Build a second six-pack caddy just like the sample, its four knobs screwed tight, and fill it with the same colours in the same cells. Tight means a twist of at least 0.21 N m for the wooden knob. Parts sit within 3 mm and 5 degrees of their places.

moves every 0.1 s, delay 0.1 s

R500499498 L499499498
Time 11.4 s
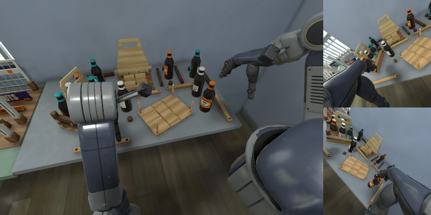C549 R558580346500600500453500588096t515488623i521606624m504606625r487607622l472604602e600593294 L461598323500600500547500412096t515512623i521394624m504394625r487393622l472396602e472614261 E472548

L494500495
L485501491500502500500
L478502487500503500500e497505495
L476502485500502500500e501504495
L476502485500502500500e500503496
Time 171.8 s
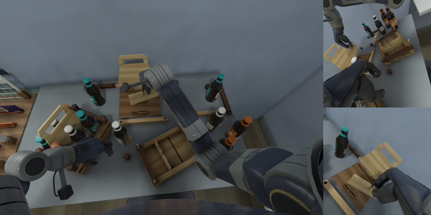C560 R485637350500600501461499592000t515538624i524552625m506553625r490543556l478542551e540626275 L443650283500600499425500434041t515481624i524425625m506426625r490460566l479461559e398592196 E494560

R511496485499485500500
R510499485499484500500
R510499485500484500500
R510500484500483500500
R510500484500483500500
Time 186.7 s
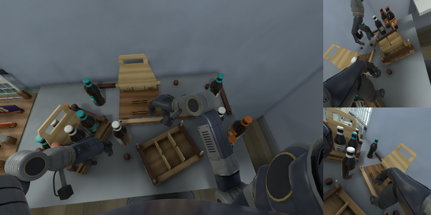C560 R495645324480597491434493574036t515522624i524572625m506573625r490540566l479539560e552630247 L443650284500600499425500434041t515481624i524425625m506426625r490460566l479461559e398592196 E494560

R486509508500516501500
R486509508500515501500
R487508508500515502500
R488508508500515502500
R488507508500515501500
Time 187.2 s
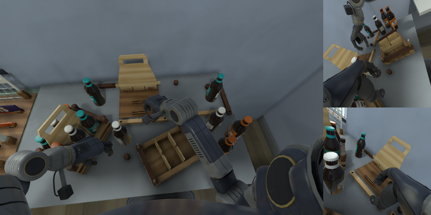C560 R486651330475597497462493592036t515522624i524572625m506573625r490540566l479539560e554630249 L443650284500600499425500434041t515481624i524425625m506426625r490460566l479461559e398592196 E494560

R489507507500514501500
R490507506500513501500
R490508505499512501500
R492511504500511501500e504498517
R494514503500509501500e502499511
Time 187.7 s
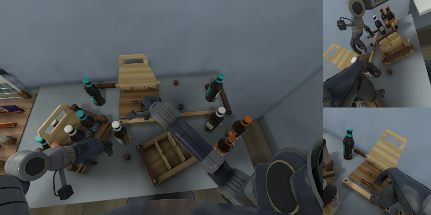C560 R480655334474597503486493599036t515522624i524572625m506573625r490540566l479539560e556630258 L443650284500600499425500434041t515481624i524425625m506426625r490460566l479461559e398592196 E494560

R497517502500505501500e500500504
R498520501e499500498
R499522500
R500521498
R501513498
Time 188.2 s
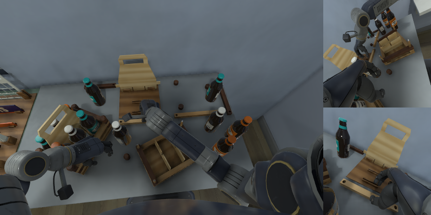C560 R478666335474596505492493599036t515522624i524572625m506573625r490540566l479539560e556630258 L443650284500600499425500434041t515481624i524425625m506426625r490460566l479461559e398592196 E494560

hold
hold
hold
R501501499
R500503500
R500505500
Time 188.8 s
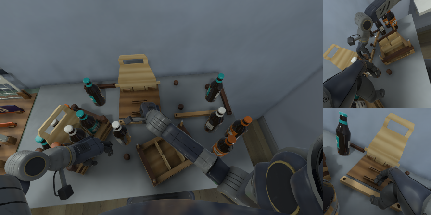C560 R478669335473596505492493599036t515522624i524572625m506573625r490540566l479539560e556630257 L443650284500600499425500434041t515481624i524425625m506426625r490460566l479461559e398592196 E494560

R500505500
R501505499
R501505499
R501505499
R501504499
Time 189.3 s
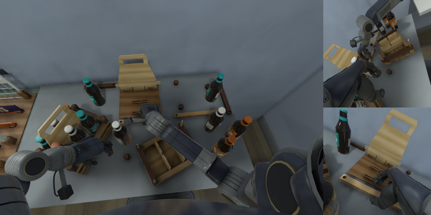C560 R478672335474596505492493599036t515522624i524572625m506573625r490540566l479539560e555630257 L443650284500600499425500434041t515481624i524425625m506426625r490460566l479461559e398592196 E494560

R501504499
R501505499500501500500
R500505499
R500505500
R501505500
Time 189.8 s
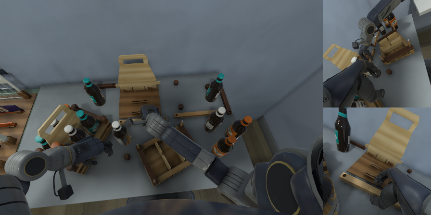C560 R477675335474596505493493599036t515522624i524572625m506573625r490540566l479539560e555630257 L443650284500600499425500434041t515481624i524425625m506426625r490460566l479461559e398592196 E494560

R501505499
R500505499
R500505500
R501504500
R501502499
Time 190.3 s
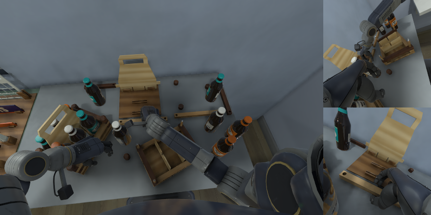C560 R477678335474596505493493599036t515522624i524572625m506572625r490540566l479539560e555630258 L443650284500600499425500434041t515481624i524425625m506426625r490460566l479461559e398592196 E494560

hold
Rm500501501
hold
Rt500505500i500495500m500496501
Rm500495500
Rt500505500i500494500m500495500
